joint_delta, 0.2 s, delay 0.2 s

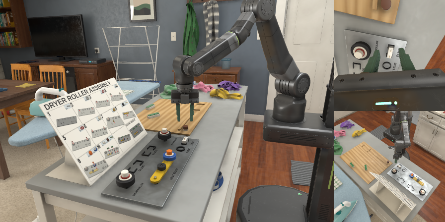R joints -49 44 71 0 64 121, 484 386 106, 0 0 -100, -95 -30 0, 42. Torso joints 430. Base. Camera 183 1329 484, 36 -88 -33, -93 -36 -4

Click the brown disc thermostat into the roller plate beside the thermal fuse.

R550477541501483186500
